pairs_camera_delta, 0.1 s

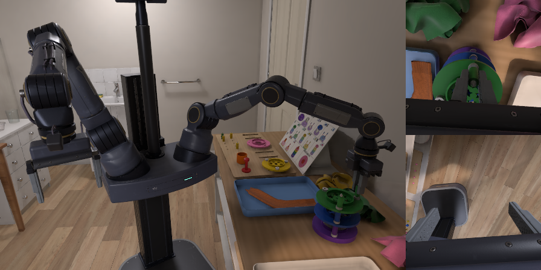R -300 122 602, 3 94 34, -87 19 -46, 110. L 520 179 884, 3 94 34, 10 33 -94, 14. Base. Camera 1410, -3 -94 -34

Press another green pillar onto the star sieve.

R: position x=+0 y=+0 z=+0 rotation rx=-0.1 ry=+0.0 rz=+0.0 | L: position x=+0 y=+7 z=+2 rotation rx=-0.1 ry=+0.0 rz=+0.0 grip=-14 | base forward=+0 left=+0 turn_left=+0.0
